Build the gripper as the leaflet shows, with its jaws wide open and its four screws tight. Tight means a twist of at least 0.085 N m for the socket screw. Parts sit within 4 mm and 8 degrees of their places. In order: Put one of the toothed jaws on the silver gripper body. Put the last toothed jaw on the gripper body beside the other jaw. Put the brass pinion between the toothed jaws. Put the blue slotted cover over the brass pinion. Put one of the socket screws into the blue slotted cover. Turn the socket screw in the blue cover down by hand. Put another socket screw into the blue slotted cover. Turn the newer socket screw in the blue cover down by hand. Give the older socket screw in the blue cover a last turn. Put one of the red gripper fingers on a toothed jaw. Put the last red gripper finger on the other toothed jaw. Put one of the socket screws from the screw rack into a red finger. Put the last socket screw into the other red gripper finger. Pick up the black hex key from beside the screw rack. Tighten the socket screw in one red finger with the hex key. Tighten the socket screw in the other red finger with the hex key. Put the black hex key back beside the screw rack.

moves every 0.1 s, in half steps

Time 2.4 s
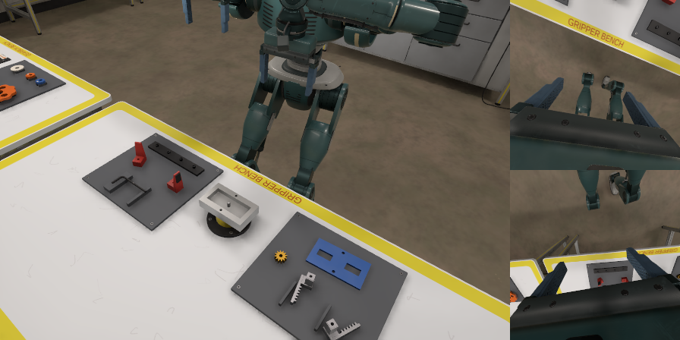C543 R470589492502600503587499452110e416568531 L523603439499600500413499549110e597559427

hold
B502502499
B506506498
B513511496
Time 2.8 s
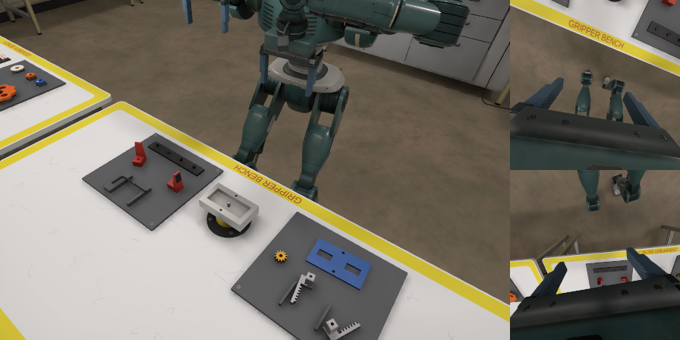C543 R471589490502600503587499451110e416568530 L523603437499600499413499550110e597559425

B519517494
B525522492
B530526491
B535529489
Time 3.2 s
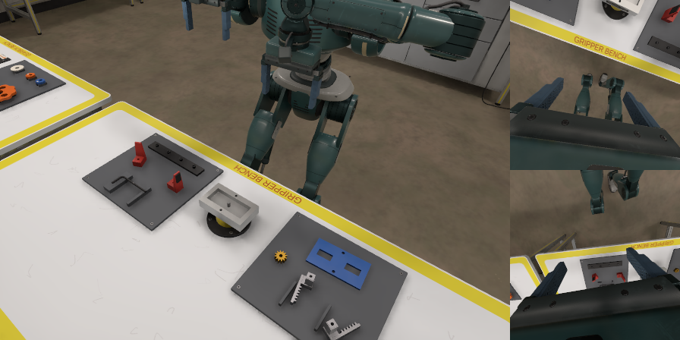C543 R472589477502600503586499449110e419568520 L524603423499600500414499552110e597559411

B538532488
B540535487
B541536487
B541536487
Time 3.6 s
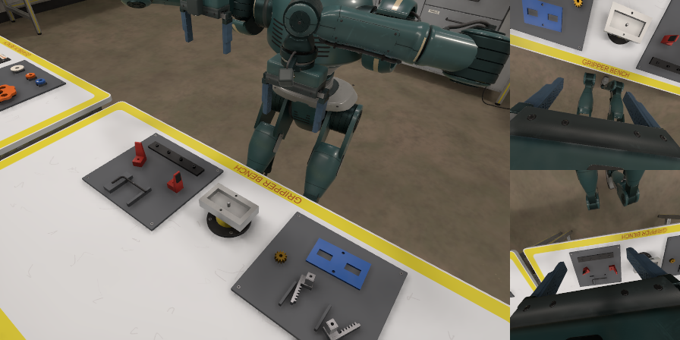C543 R474589459502600503584499446110e422568502 L523603404499600500416499555110e596559387

B540535487
B539533487
B536531489
B532528490
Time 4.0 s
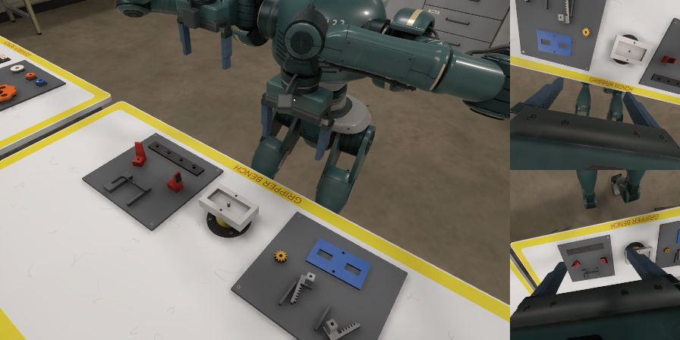C543 R475589438503600503582499443110e425568485 L522603380499600500419499558110e595559363

B527524491
B522519493
B516514495
B510508497
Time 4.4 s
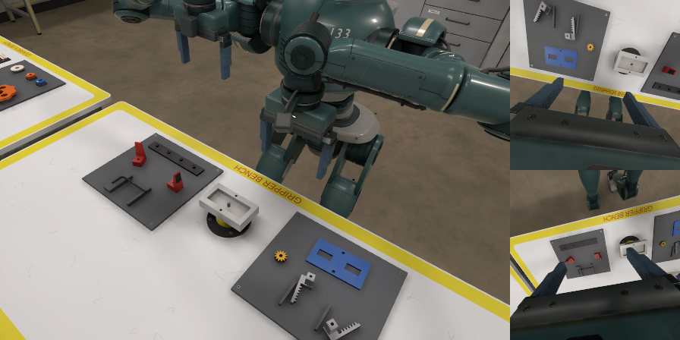C543 R476589428503600503581499441110e427567474 L522603369499600500420499560110e594559349

hold
hold
hold
hold
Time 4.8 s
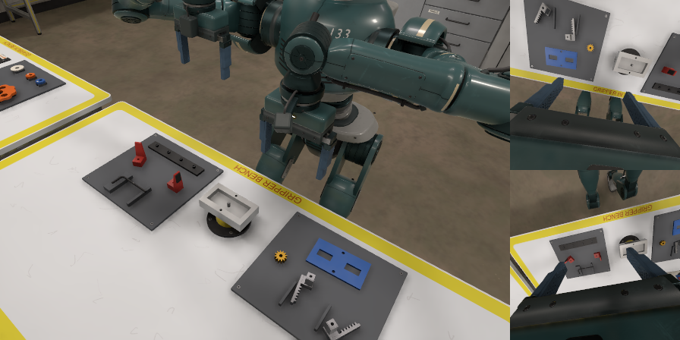C543 R476589428503600503581499441110e427567474 L521603369499600500420499560110e593559348

hold
hold
L500500500500500500460
L502502498500496500460
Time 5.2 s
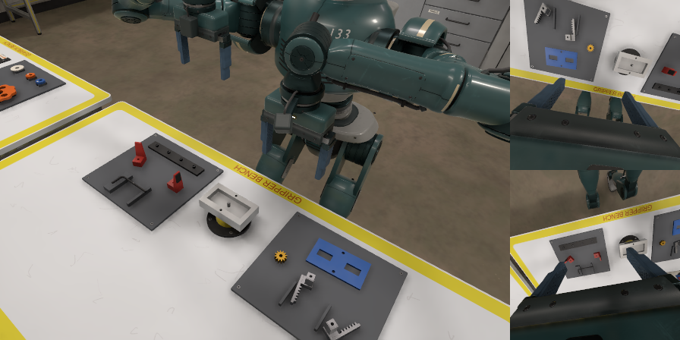C543 R476589428503600503581499441110e427568474 L522603369499600500420499559100e593559348

L503506493500492500460
L502512490500486500460
L504516487500480500460
L506520485500474500468
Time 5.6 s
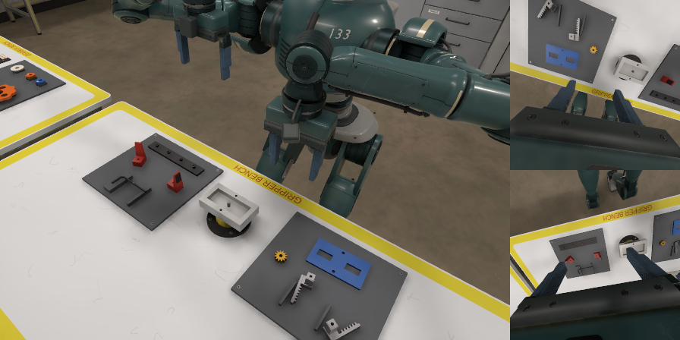C543 R476589428503600503581499441110e427568474 L522606367499600500413499549064e595560347

L508522483500470500500
L508522483500468500500
L508520483500468500500
L507520481500470500500
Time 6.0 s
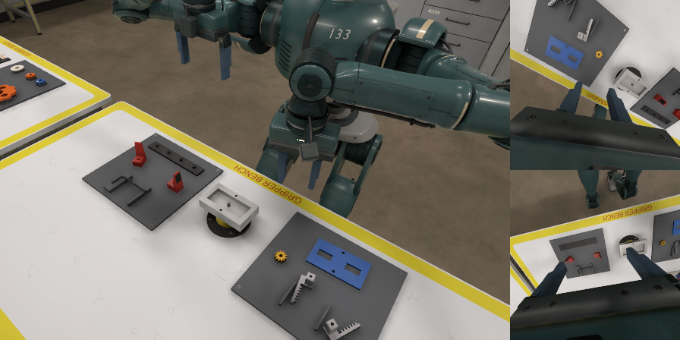C543 R476589428503600503581499441110e427568474 L524611363499600499404499527046e597562347

L505518479500470500500
L507520479500468500500
L507522481500468500500
L507522481500468500500
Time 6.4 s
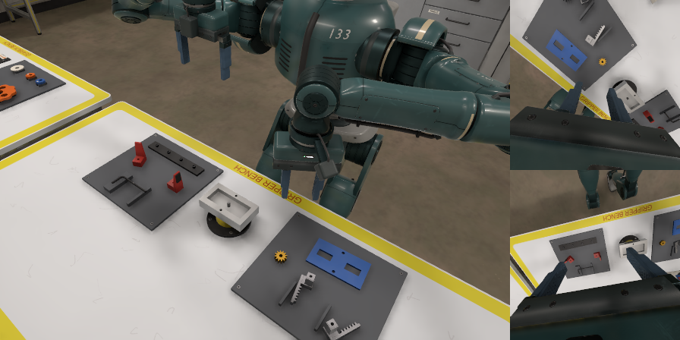C543 R476589428503600503581499441110e427568474 L525615358499600499400499504046e600565347

L507522481500470500500e510502501
L507522479500468500500
L507518479500468500500
L507520479500470500500
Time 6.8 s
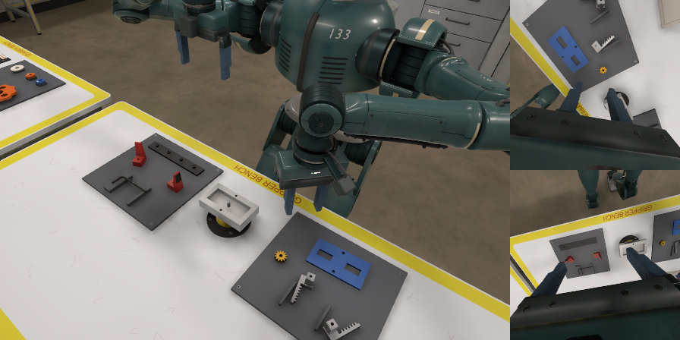C543 R476589428503600503581499441110e427568474 L526620354499600499402499480046e602566347

L507522481498470500500
L507524481500468500500
L507524481500468500500
L507522481500470500500
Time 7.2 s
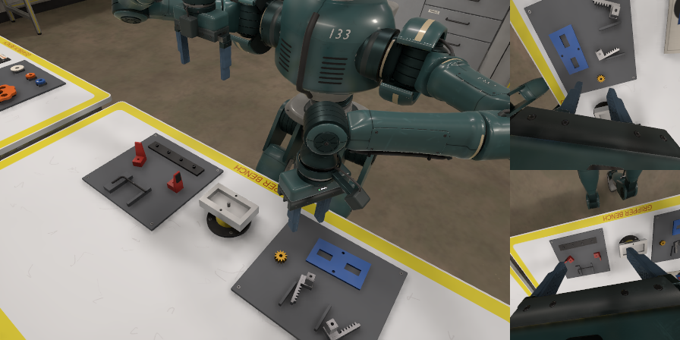C543 R476589428503600503581499441110e427568474 L528625349500600499409499458046e604568346

L508520483500470500500
L507522481500468500500
L507522481500468500500
L507522479500470500500
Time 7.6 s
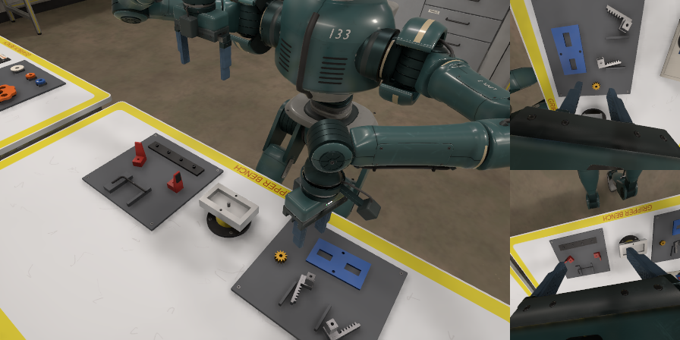C543 R476589428503600503581499441110e427568474 L529629345500600499422499438046e605570346

L507520479500470500500
L507522481498468500500e504502501
L508522483498468500500
L506520483500470500500
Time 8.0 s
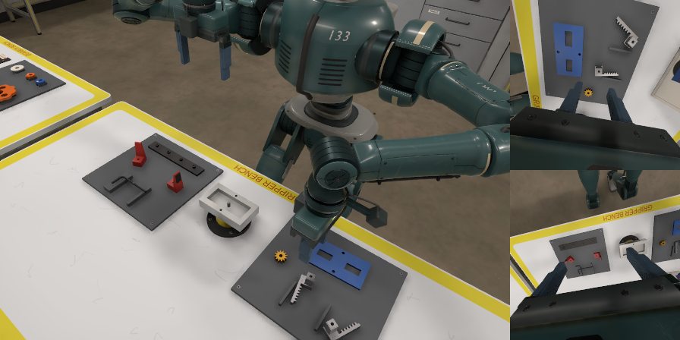C543 R476589428503600503581499441110e427568473 L531634341500600498436499423046e606571347

L505522481500470500500
L506530483500474500500
L506538485500478500500
L504542489500484500500
